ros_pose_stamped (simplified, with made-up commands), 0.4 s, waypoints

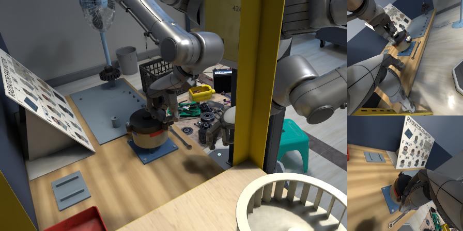R 513 86 111, 0 -1 -100, 41 -91 0, 0, tips 18 39 122, 19 62 124, 7 48 68, -11 46 61. L 429 265 67, 0 0 -100, -56 83 0, 104, tips 9 10 133, 26 -112 134, 7 -112 135, -11 -43 71. Base. Camera 901 584 553, -53 -63 -56, -72 69 -8
right_pose: {position: {x: 0.5133, y: 0.0857, z: 0.1110}, orientation: {x: 0.978, y: 0.207, z: -0.001, w: 0.003}}
right_gripper: {position: 0.0001}
right_thumb: {thumb_x: 0.0177, thumb_y: 0.0387, thumb_z: 0.1222}
right_index: {index_x: 0.0191, index_y: 0.0615, index_z: 0.1236}
right_middle: {middle_x: 0.0074, middle_y: 0.0483, middle_z: 0.0678}
right_ring: {ring_x: -0.0108, ring_y: 0.0462, ring_z: 0.0609}
left_pose: {position: {x: 0.4289, y: 0.2654, z: 0.0671}, orientation: {x: 0.295, y: -0.956, z: 0.000, w: 0.002}}
left_gripper: {position: 0.1037}
left_thumb: {thumb_x: 0.0088, thumb_y: 0.0101, thumb_z: 0.1328}
left_index: {index_x: 0.0261, index_y: -0.1120, index_z: 0.1345}
left_middle: {middle_x: 0.0068, middle_y: -0.1124, middle_z: 0.1351}
left_ring: {ring_x: -0.0106, ring_y: -0.0433, ring_z: 0.0712}
base: {forward: 0.0000, left: 0.0000, turn_left: 0.000}

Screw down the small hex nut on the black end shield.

right_pose: {position: {x: 0.5133, y: 0.0859, z: 0.1111}, orientation: {x: 0.978, y: 0.207, z: -0.001, w: 0.002}}
right_gripper: {position: 0.0071}
right_thumb: {thumb_x: 0.0168, thumb_y: 0.0342, thumb_z: 0.1222}
right_index: {index_x: 0.0181, index_y: 0.0667, index_z: 0.1237}
right_middle: {middle_x: 0.0064, middle_y: 0.0463, middle_z: 0.0781}
right_ring: {ring_x: -0.0107, ring_y: 0.0443, ring_z: 0.0689}
left_pose: {position: {x: 0.4287, y: 0.2653, z: 0.0670}, orientation: {x: 0.295, y: -0.955, z: 0.000, w: 0.002}}
left_gripper: {position: 0.1031}
left_thumb: {thumb_x: 0.0084, thumb_y: 0.0103, thumb_z: 0.1334}
left_index: {index_x: 0.0261, index_y: -0.1121, index_z: 0.1345}
left_middle: {middle_x: 0.0072, middle_y: -0.1132, middle_z: 0.1355}
left_ring: {ring_x: -0.0106, ring_y: -0.0433, ring_z: 0.0713}
base: {forward: 0.0001, left: -0.0002, turn_left: 0.000}
